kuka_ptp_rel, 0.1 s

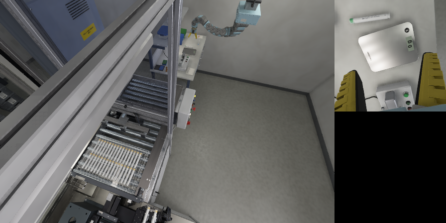R joints -21 18 -36 12 -39 -39 68, 348 567 222, 0 0 -100, 0 -100 0, 92. Torso joints 446. Base. Camera -1783 293 1379, 51 17 -84, 31 -95 0

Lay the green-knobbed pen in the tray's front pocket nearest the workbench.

PTP_REL {A1 0.21, A2 0.11, A3 0.07, A4 -0.14, A5 0.51, A6 0.12, A7 -0.77}
GRIP(91.9)
